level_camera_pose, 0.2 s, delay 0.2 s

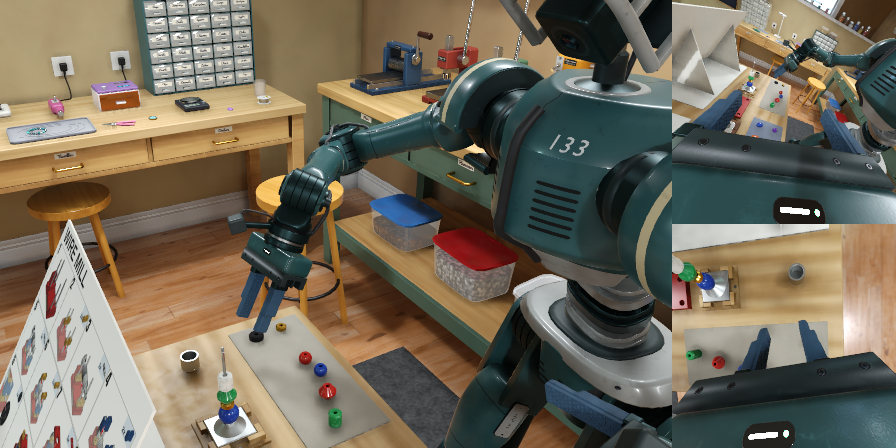R -127 556 800, -38 87 -31, -63 0 78, 41. L 147 384 387, -53 17 83, 82 -17 55, 110. Base. Camera 630, 0 44 90, 100 0 0
R468639450462587469437500578041 L537596347447517583582483555110 B500500500

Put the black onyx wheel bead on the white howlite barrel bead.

R467642461460587471441500581041
